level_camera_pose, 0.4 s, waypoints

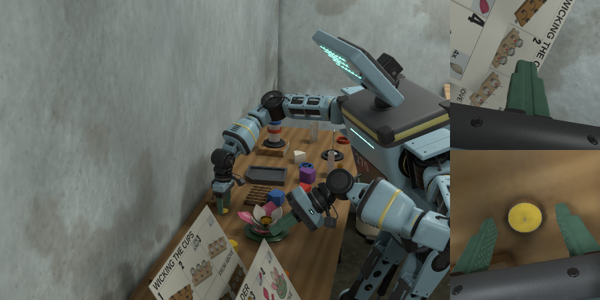R -29 1064 1860, 0 100 -1, -39 -1 -92, 64. L 111 753 1192, -82 57 -10, -56 -82 -8, 0. Base. Camera 1096, -1 40 92, 100 2 0
R493766715500600499461499408064 L528688548418557490444418492000 B500500500

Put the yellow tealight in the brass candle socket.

R493768715500600499462499408064 L528689548418557490444418492000
